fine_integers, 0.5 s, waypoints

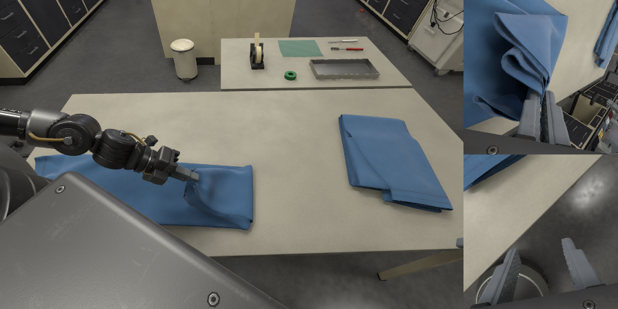R 484 -362 141, 26 -1 -97, 0 -100 1, 50. L 335 289 115, 40 -67 -63, 32 -54 78, 4. Base. Head 30 52. Camera 115 38 625, 53 31 -79, 50 -87 0
48398,-36244,14066,31098,2,4070,4977,33517,28912,11453,21832,6052,2883,448,0,0,0,5230,9063

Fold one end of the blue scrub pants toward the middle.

48413,-36258,14056,31086,-6,4151,4977,32113,31713,9130,21713,6023,2901,412,19,0,-7,5162,9065
